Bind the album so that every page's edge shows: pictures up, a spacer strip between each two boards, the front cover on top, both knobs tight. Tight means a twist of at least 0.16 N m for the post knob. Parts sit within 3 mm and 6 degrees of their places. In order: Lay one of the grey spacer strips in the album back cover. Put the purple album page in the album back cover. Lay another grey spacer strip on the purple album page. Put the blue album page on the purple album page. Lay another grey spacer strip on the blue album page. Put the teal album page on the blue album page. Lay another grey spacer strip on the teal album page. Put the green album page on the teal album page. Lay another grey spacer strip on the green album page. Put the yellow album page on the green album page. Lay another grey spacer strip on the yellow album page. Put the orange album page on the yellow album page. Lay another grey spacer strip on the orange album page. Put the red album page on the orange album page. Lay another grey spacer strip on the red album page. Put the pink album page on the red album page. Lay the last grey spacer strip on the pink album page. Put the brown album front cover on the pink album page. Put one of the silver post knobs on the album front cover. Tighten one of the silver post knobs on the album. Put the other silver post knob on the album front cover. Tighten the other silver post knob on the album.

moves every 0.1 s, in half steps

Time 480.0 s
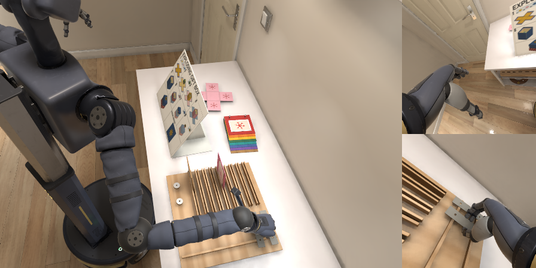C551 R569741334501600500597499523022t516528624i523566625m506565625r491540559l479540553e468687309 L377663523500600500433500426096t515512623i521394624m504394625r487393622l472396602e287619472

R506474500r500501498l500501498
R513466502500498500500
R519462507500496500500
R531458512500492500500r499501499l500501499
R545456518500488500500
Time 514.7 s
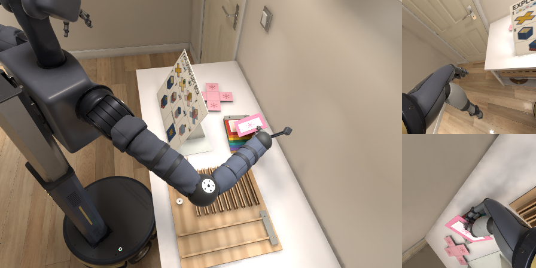C551 R579719435493525596542588480000t515541624i523553625m506552625r490542556l478542551e513675338 L377663523500600500433500426096t515512623i521394624m504394625r487393622l472396602e287619472

R487508533492504521500
R487508533492504521500
R486508531492506521500
R486506529492506521500
R486504529494504523500
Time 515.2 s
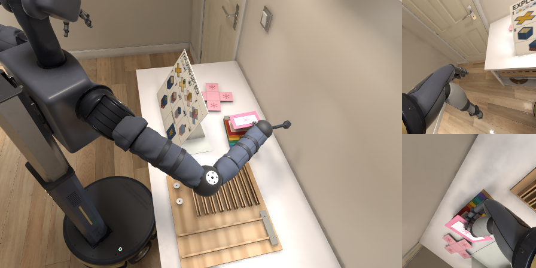C551 R575721444492531595522593472000t515541624i523553625m506552625r490543556l478542551e516678347 L377663523500600500433500426096t515512623i521394624m504394625r487393622l472396602e287619472

R488506531494504523500
R488508531492506521500
R490508530493504519500
R491506526494504516500
R492504517495504512500
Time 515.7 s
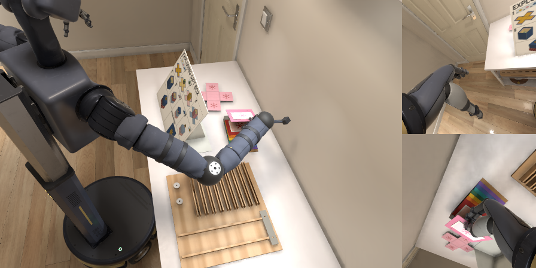C551 R572723451490535593504594466000t515541624i523553625m506552625r490543556l478542551e518680357 L377663523500600500433500426096t515512623i521394624m504394625r487393622l472396602e287619472

R496504507498502507500
R499502502
hold
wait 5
R499504498499500498500
R499510498499500496500
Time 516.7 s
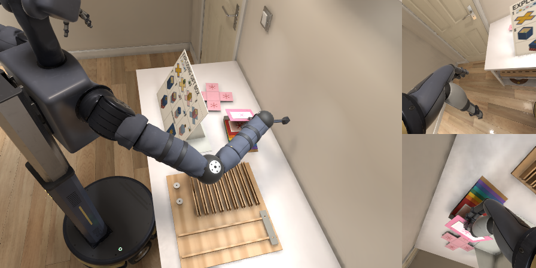C551 R572724452490535593503594465000t515541624i523553625m506552625r490543556l478542551e519680359 L377663523500600500433500426096t515512623i521394624m504394625r487393622l472396602e287619472

R499518498500498494500
R499524498500498492500
R499522496500500492500
R498516499500500494500
R499508498499500496500
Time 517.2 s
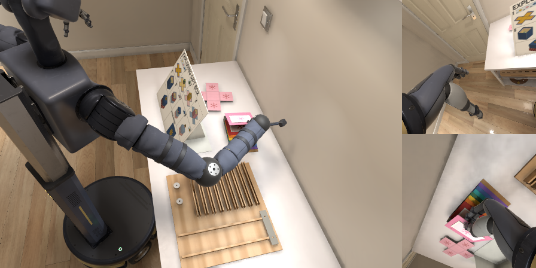C551 R572729451491536593509593465000t515541624i523553625m506552625r490543556l478542551e517682357 L377663523500600500433500426096t515512623i521394624m504394625r487393622l472396602e287619472

hold
hold
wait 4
R498500501
R499500502
hold
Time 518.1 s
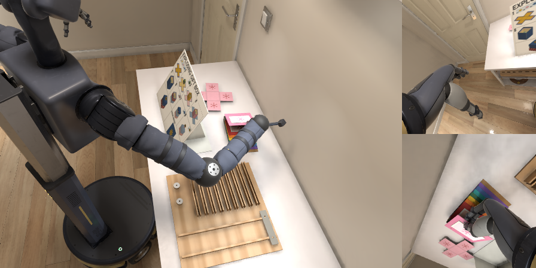C551 R572729451492536593510593464000t515541624i523553625m506552625r490543556l478542551e517682357 L377663523500600500433500426096t515512623i521394624m504394625r487393622l472396602e287619472

hold
R500502500
R500504500
R500506500
R500506500
R500506500
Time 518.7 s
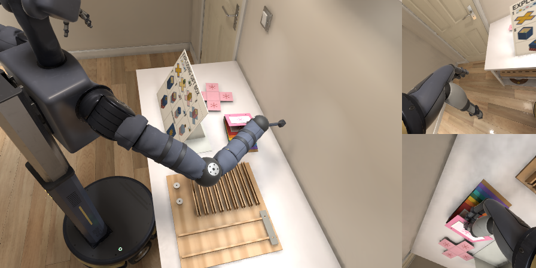C551 R572730451492536593510593464000t515541624i523553625m506552625r490543556l478542551e517683358 L377663523500600500433500426096t515512623i521394624m504394625r487393622l472396602e287619472

Rt500519492
R500504500
R500506500
hold
R500504500
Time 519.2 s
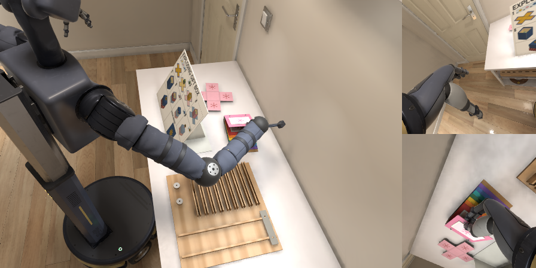C551 R572732451492536593510593464000t515541624i523553625m506552625r490543556l478542551e517683358 L377663523500600500433500426096t515512623i521394624m504394625r487393622l472396602e287619472

hold
hold
hold
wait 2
R500498500498500499500t500510496i499495498m500495497
R500496500t501500500i500499500m500499500
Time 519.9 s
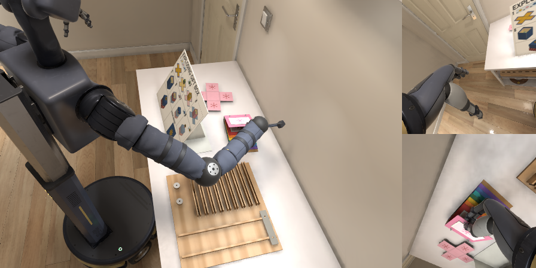C551 R572732451492537592510593464000t515541624i523553625m506552625r490543556l478542551e517683358 L377663523500600500433500426096t515512623i521394624m504394625r487393622l472396602e287619472

R500498500498500501500t500499500i500502500m500501500
R498500499498500501500t500498500i500503500m500503500
R498500499496500499500t500497500i500504500m500504500
R499500498494500500500t500494500i500506500m500507500r500499502l500499501
R501498498489500499500r500497503l500500503
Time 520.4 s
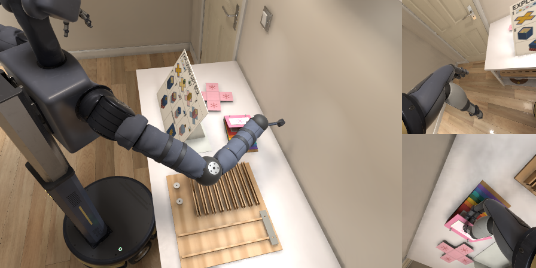C551 R572732451492541591510591460009t515535624i523559625m506559625r490542557l478541551e517683359 L377663523500600500433500426096t515512623i521394624m504394625r487393622l472396602e287619472

R501498498485500498500i501503500r500498506l500499504
R501496496482500497500t500498500r500499504l501497504
R500500494479500498500l501498505
R503500489479500498500r500500502
R502500487479500498500r500500502
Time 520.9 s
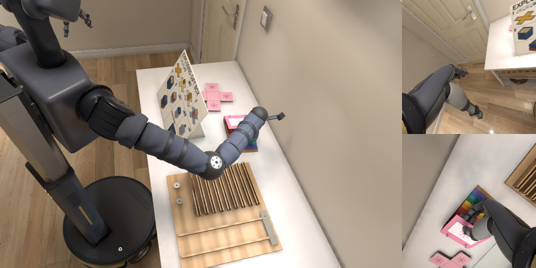C551 R572732449493557582512582444013t515533624i524561625m506561625r490540562l479539558e519680362 L377663523500600500433500426096t515512623i521394624m504394625r487393622l472396602e287619472

R502486485478500496500r500500502l500500502
R504466484478500496500r500500502
R502452485480500497500r500500502e515470508
R500450492483500499500r500500502
R501462496487500500500
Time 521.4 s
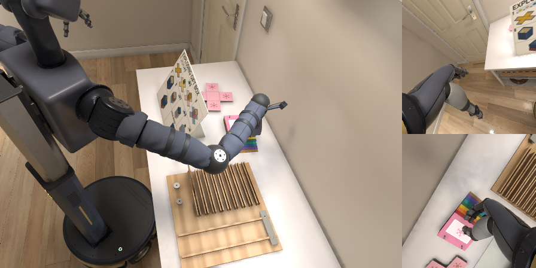C551 R573723445495570571514571431013t515533624i524561625m506561625r490540565l479539560e522674364 L377663523500600500433500426096t515512623i521394624m504394625r487393622l472396602e287619472

R500476500492500500500
R500490500
hold
hold
R500500500
Re493522506
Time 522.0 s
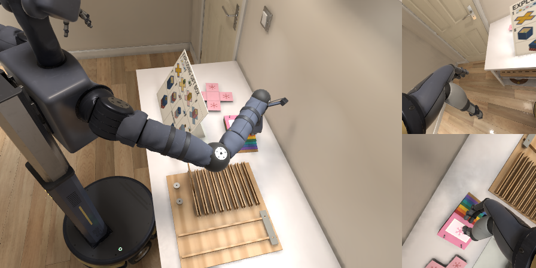C551 R573721445494572569514569429014t515533624i524561625m506561625r490540566l479539560e523673366 L377663523500600500433500426096t515512623i521394624m504394625r487393622l472396602e287619472

Re488540514
Re482544518
Re483538520
Re482538522
Re481538527
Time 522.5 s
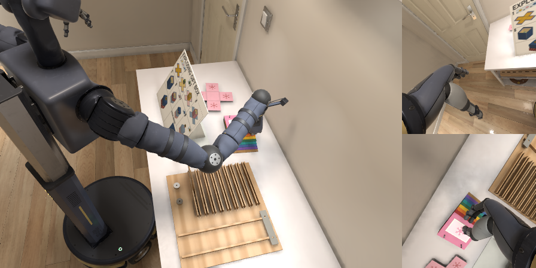C551 R573721445494572569514569429014t515533624i524561625m506561625r490540566l479539560e519683370 L377663523500600500433500426096t515512623i521394624m504394625r487393622l472396602e287619472

Re479538529
Re481532527
hold
hold
hold
Rt500499501i500502501
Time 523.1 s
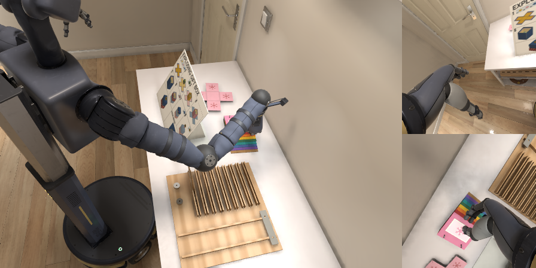C551 R573721445494572569514569429014t515532624i524561625m506561625r490540566l479539560e516689375 L377663523500600500433500426096t515512623i521394624m504394625r487393622l472396602e287619472

Rt500492502i500511503m500495495
Rt499477503i498526503m499484480
Rt500464500i496535499m500484464
Rt500465497i492532496m499490460
Rt501477496m501500474
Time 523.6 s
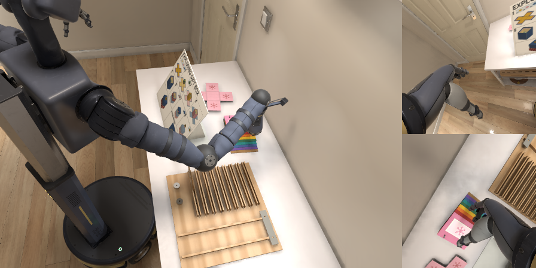C551 R573721445494572569514569429063t515494625i518601625m505543583r490540566l479539560e516689375 L377663523500600500433500426096t515512623i521394624m504394625r487393622l472396602e287619472

Rm501499489
Rm501500494
Ri499501500
hold
hold
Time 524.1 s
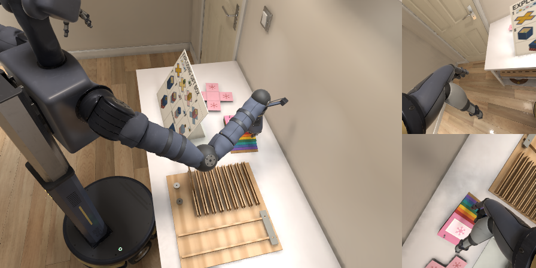C551 R573721445494572569514569429072t515488623i515605624m506544574r490540566l479539560e516689375 L377663523500600500433500426096t515512623i521394624m504394625r487393622l472396602e287619472

R502500493500498500500t500511502i500494502
R504500484499496498500t500516501i500488501
R507500469497494497500t500514499i500488501
R514500454496490495500t500509494i500490496
R519502438496486495500t500509488i500490488
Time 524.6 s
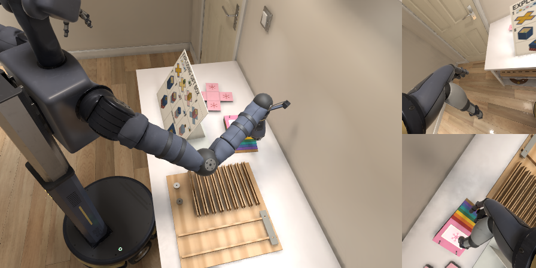C551 R575721437492574567520567429045t515506621i515588624m506544574r490540566l479539560e516689371 L377663523500600500433500426096t515512623i521394624m504394625r487393622l472396602e287619472

R523502424496484493500t501511484i501488482
R526502413494484493500t501510487i501489486
R527502409493482492500t500506493i501491493
R527502407493480492500i500496499
R526502405493480492500t500502500i500499500
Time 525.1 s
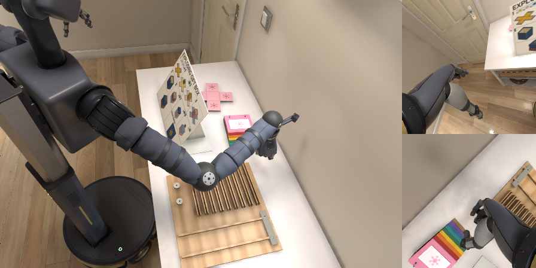C551 R581722413487578561536561430026t516518606i516573607m506544574r490540566l479539560e515685355 L377663523500600500433500426096t515512623i521394624m504394625r487393622l472396602e287619472

R526500405493480492500t501507499i501495499m500500498r500500498l500500498
R526500405491480492500t500501500i500499500m500499500r499500500l501500500
R524502405491478490500t500505499i501494499m500500499r500500499l500500499
R521504408490476488500t500499501i500502501m500500501r500500501l500500501
R516502414490474486500
